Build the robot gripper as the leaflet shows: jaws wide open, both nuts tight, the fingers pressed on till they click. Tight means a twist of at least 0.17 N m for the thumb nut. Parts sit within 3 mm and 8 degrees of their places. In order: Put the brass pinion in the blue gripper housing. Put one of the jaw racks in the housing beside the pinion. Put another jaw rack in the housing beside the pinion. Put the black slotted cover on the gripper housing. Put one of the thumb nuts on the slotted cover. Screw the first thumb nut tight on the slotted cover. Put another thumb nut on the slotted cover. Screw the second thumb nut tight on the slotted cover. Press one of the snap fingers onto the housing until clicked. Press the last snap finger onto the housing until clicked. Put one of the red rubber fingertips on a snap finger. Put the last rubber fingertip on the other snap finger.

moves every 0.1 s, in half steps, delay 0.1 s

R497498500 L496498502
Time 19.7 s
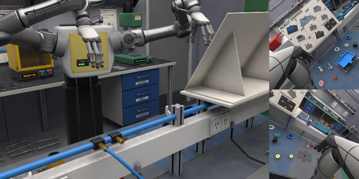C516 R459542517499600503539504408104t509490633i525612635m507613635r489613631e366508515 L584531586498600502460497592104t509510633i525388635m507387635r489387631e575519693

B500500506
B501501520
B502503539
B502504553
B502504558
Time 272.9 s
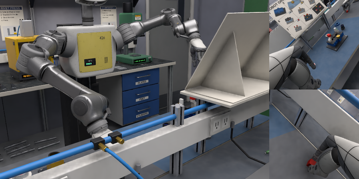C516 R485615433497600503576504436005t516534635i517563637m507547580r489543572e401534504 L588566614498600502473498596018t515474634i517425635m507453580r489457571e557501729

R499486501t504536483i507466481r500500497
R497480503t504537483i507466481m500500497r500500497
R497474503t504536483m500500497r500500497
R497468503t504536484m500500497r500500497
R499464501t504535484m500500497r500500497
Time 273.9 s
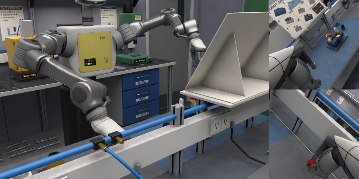C516 R485604433497600503576504436003t516536634i517561636m507547571r489544562e399528504 L588566614498600502473498596018t515474634i517425635m507453580r489457571e557501729

Rt504535484r499502499
Rt504535484
R497498506t504535484
R502488523500496500500t504535484e496486501
R508474544499490499500t504535484
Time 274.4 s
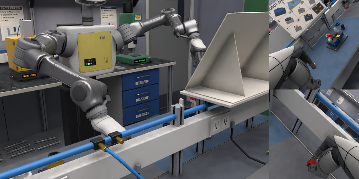C516 R486604433497600503577504436003t516536634i517561636m507548568r489547560e398528504 L588566614498600502473498596018t515474634i517425635m507453580r489457571e557501729

R515466570499482499500t504535484
R523468587500476500500t504535484
R530472598501472501500t504535484
R534474602503470500500t504535484e491476502
R536474605501470499500t504535484e499476501
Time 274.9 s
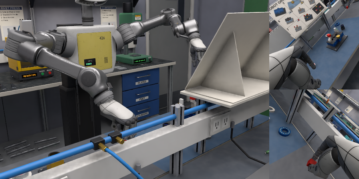C516 R491596453497600501587503451003t516536634i517561636m507548568r489547560e391521504 L588566614498600502473498596018t515474634i517425635m507453580r489457571e557501729

R536474602501470499500t504535484
R541474601503468500500t504535484
R544476601503468500500t504535484
R548478600503468500500t504535484
R551480597503468500500t504535484e540488502
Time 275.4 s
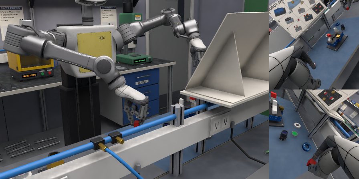C516 R502590479497600501597503476003t516536634i517561636m507548568r489547560e392516504 L588566614498600502473498596018t515474634i517425635m507453580r489457571e557501729

R554478594501466499500t504535484e548488502
R557478595501466499500t504535484e552492504
R557478592501466499500t504535484
R561478591500466500500t504535484
R565480586500466500500t504535484
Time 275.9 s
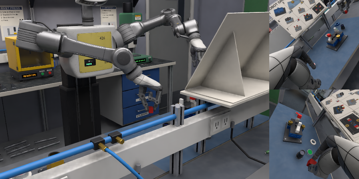C516 R516585504497600500600503506003t516536634i517561636m507548568r489547560e402513505 L588566614498600502473498596018t515474634i517425635m507453580r489457571e557501729

R568480584503466500500t504535484e580506514
R571482581503466500500t504535484e587508518
R574482578501466499500t504535484e591514523
R576484574500466497500t504535484e592520527
R573488568500466500500t504535484e593524534
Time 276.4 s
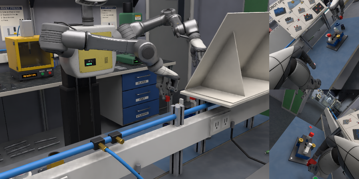C516 R535581525497600500593503536003t516536634i517561636m507548568r489547560e422514509 L588566614498600502473498596018t515474634i517425635m507453580r489457571e557501729

R567494558500470500500t504535484e590526537
R556498546501476499500t504535484e575524535
R540504532500484497500t504535484
R527508521499490499500t504535484
R512506510499494499500t504535484
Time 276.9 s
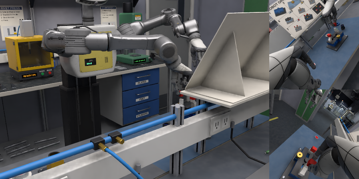C516 R550581538497600500583503556003t516536634i517561636m507548568r489547560e442519517 L588566614498600502473498596018t515474634i517425635m507453580r489457571e557501729

Rt504535484
Rt504535484
Rt504535484
Rt504535484
Rt504535484
R497500500t504535484
R496500498t504535484
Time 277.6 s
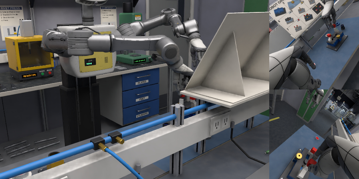C516 R551581539498600499582502557003t516536634i517561636m507548568r489547560e444521519 L588566614498600502473498596018t515474634i517425635m507453580r489457571e557501729

Rt504535484
Rt504535484
Rt504535484
Rt503535484
R496500501t503535484
R496504501501500501500t503535484
R496506501t503535484
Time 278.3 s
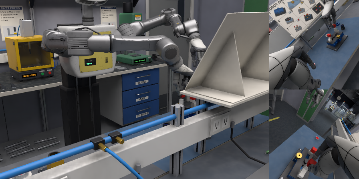C516 R551582539498600499582502557003t516536634i517561636m507548568r489547560e444521518 L588566614498600502473498596018t515474634i517425635m507453580r489457571e557501729

R497508500t503535484
R497508500t503535484
R496506501t503535484
R496504501t503535484
R496504501t503535484
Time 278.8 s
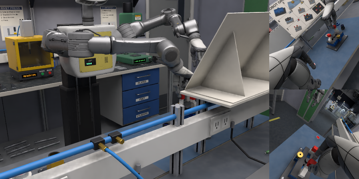C516 R551584539497600500582503557003t516536634i517561636m507548568r489547560e444522519 L588566614498600502473498596018t515474634i517425635m507453580r489457571e557501729

Rt503535484
Rt503535484
Rt503535484
Rt503535484
Rt503535484
R497500500t503535484
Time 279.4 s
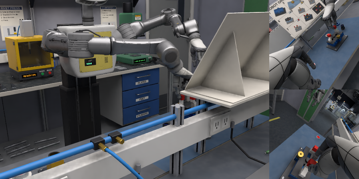C516 R551585539497600500582503557003t516536634i517561636m507548568r489547560e444523519 L588566614498600502473498596018t515474634i517425635m507453580r489457571e557501729

R497504500t503535484
R496508501t503535484
R496510501t503535484
R496510501t503535484
R496508501t503535484
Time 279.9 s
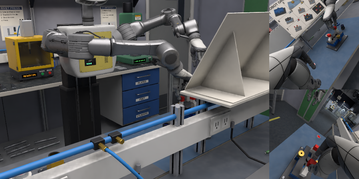C516 R551587539497600500582503557003t516536634i517561636m507548568r489547560e444524519 L588566614498600502473498596018t515474634i517425635m507453580r489457571e557501729

R496508501t503535484
R494506500t503535484
R496504498t503535484
Rt503535484
Rt503535484
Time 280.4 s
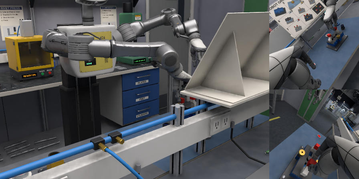C516 R551588538497600500582503557003t516536634i517561636m507548568r489547560e444525519 L588566614498600502473498596018t515474634i517425635m507453580r489457571e557501729

Rt503535484
Rt503535484
R496500501t501519494i503481492
Rt500499500i500499500
Ri500501500
hold
R497498500t500500499i500500499
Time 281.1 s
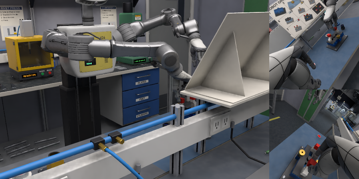C516 R551588538497600500582503557006t516534634i517564636m507548568r489547560e444525519 L588566614498600502473498596018t515474634i517425635m507453580r489457571e557501729

Rt500499500i500500499
R497488500t499496500i499504500m500500501
R496470501t499492500i499510500m500500502r500498505
R482448501t498491500i499513500m500499507r501497507e489472494
R457436501t499491500i500512500m500499505r501497507e465458483
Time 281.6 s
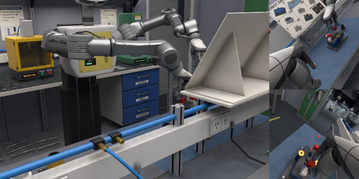C516 R551585538497600500582503557015t515528634i516570636m507548569r489545563e444524518 L588566614498600502473498596018t515474634i517425635m507453580r489457571e557501729

R429438497t499492500i500509500m500499508r500499506e439454472
R405454497t499495500m500500506r500500504
R398466495500500500500m500500505
R404480496499498501500
R421486496m500500501r500500501
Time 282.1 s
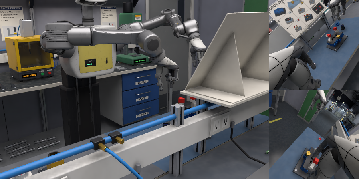C516 R531573537498600499582503557029t513520634i516582636m507547579r489544571e426514511 L588566614498600502473498596018t515474634i517425635m507453580r489457571e557502729

R441490500e451486488
R460494501
Rt500501500
R492500500
hold
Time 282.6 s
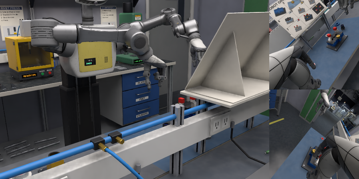C516 R520571537497600498582503558029t513520634i516582636m507547580r489543571e414510507 L588566614498600502473498596018t515474634i517425635m507453580r489457571e557501729

hold
hold
hold
hold
hold
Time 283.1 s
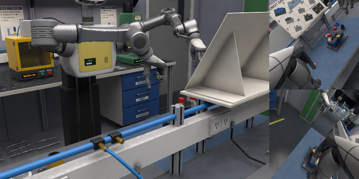C516 R520571537497600499582503558028t514520634i516582636m507547580r489543571e414510507 L588566614498600502473498596018t515474634i517425635m507453580r489457571e557501729

hold
hold
hold
hold
hold
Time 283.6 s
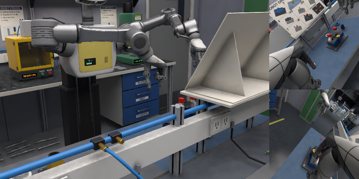C516 R520571537497600499582503558028t514520634i516582636m507547580r489543571e414510507 L588566614498600502473498596018t515474634i517425635m507453580r489457571e557501729

done
